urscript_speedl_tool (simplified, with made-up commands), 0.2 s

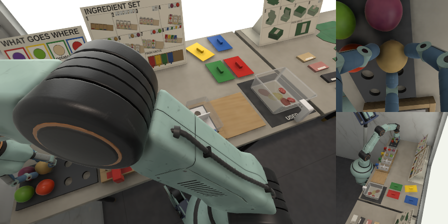R -397 482 110, 0 100 0, 35 0 94, 38, tips 0 -26 146, 23 13 146, -24 14 146. Base. Head -29 57. Camera 528, 0 84 54, 100 0 0

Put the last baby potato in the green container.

speedl(in_tool([-0.008, 0.004, -0.179, 0.00, 0.00, 0.00]), a=5)
rq_move(214)
set_thumb([0.000, -0.011, 0.004])
set_index([0.011, 0.011, 0.005])
set_middle([-0.011, 0.006, 0.004])
set_base([0.000, 0.000, 0.00])
set_head([0.00, 0.00])
